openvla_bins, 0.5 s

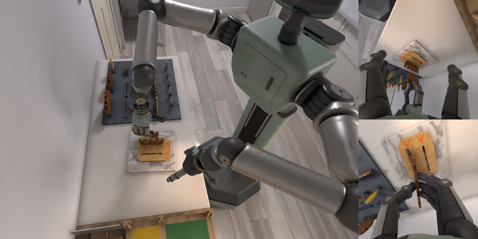R -148 49 939, -4 60 80, -19 78 -59, 1, tips 0 -12 145, 23 6 147, 0 6 147, -23 7 146. L 18 176 824, -34 28 90, -69 57 -44, 126, tips 0 76 145, 23 -74 147, 0 -74 147, -23 -74 147. Base. Camera 954, 4 -58 -81

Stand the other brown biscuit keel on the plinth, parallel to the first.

144 167 127 121 101 92 0 128 128 128 128 128 128 128 128 128 128 128 128 128 128 128 128 128 128 255 128 128 128 128 128 128 128 128 128 128 128 128 128 128 128
